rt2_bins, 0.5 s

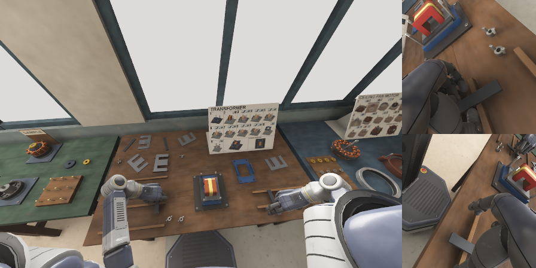R 206 -387 855, -2 0 -100, -2 100 0, 96, tips 15 -12 123, 24 105 124, 7 106 126, -10 40 66, -21 39 59. L 313 187 815, 0 0 -100, -3 100 0, 17, tips 17 -24 107, 17 -69 108, 6 -43 74, -10 -40 66, -21 -39 59. Base. Camera 109 -9 1541, 65 -7 -76, -10 -99 0

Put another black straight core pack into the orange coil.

0 128 128 127 128 128 128 0 128 128 128 128 128 128 128 128 128 128 128 128 128 128 128 103 128 150 128 128 125 209 128 128 128 128 128 128 128 128 128 128 128 128 128 128 128 128 128 128
